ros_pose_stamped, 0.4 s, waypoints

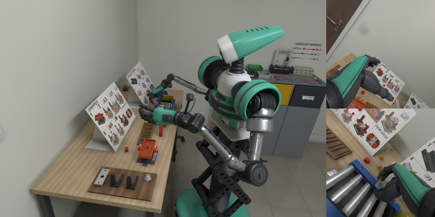R 282 -542 923, -2 0 -100, 99 -17 -2, 34, tips 14 22 124, 24 71 125, 6 72 125, -10 40 62, -22 39 56. L 460 78 1226, 9 -99 -10, -100 -9 -2, 96, tips 15 12 123, 21 -106 124, 4 -106 125, -13 -107 122, -28 -104 102. Base. Camera 683 946 1686, -26 -85 -47, -96 28 3
right_pose: {position: {x: 0.2820, y: -0.5425, z: 0.9232}, orientation: {x: -0.764, y: -0.645, z: 0.006, w: 0.005}}
right_gripper: {position: 0.0338}
right_thumb: {thumb_x: 0.0145, thumb_y: 0.0224, thumb_z: 0.1237}
right_index: {index_x: 0.0237, index_y: 0.0707, index_z: 0.1250}
right_middle: {middle_x: 0.0063, middle_y: 0.0717, middle_z: 0.1253}
right_ring: {ring_x: -0.0099, ring_y: 0.0402, ring_z: 0.0621}
right_little: {little_x: -0.0216, little_y: 0.0389, little_z: 0.0562}
left_pose: {position: {x: 0.4601, y: 0.0778, z: 1.2260}, orientation: {x: 0.542, y: -0.508, z: 0.499, w: 0.446}}
left_gripper: {position: 0.0960}
left_thumb: {thumb_x: 0.0150, thumb_y: 0.0120, thumb_z: 0.1231}
left_index: {index_x: 0.0211, index_y: -0.1056, index_z: 0.1242}
left_middle: {middle_x: 0.0040, middle_y: -0.1062, middle_z: 0.1253}
left_ring: {ring_x: -0.0126, ring_y: -0.1069, ring_z: 0.1215}
left_little: {little_x: -0.0281, little_y: -0.1044, little_z: 0.1022}
base: {forward: 0.0000, left: 0.0000, turn_left: 0.000}

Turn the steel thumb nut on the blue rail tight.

right_pose: {position: {x: 0.2824, y: -0.5435, z: 0.9237}, orientation: {x: -0.404, y: -0.915, z: -0.001, w: 0.004}}
right_gripper: {position: 0.0281}
right_thumb: {thumb_x: 0.0155, thumb_y: 0.0268, thumb_z: 0.1247}
right_index: {index_x: 0.0237, index_y: 0.0662, index_z: 0.1250}
right_middle: {middle_x: 0.0064, middle_y: 0.0661, middle_z: 0.1253}
right_ring: {ring_x: -0.0099, ring_y: 0.0401, ring_z: 0.0662}
right_little: {little_x: -0.0211, little_y: 0.0391, little_z: 0.0587}
left_pose: {position: {x: 0.4604, y: 0.0777, z: 1.2259}, orientation: {x: 0.542, y: -0.508, z: 0.499, w: 0.446}}
base: {forward: -0.0001, left: -0.0001, turn_left: 0.000}
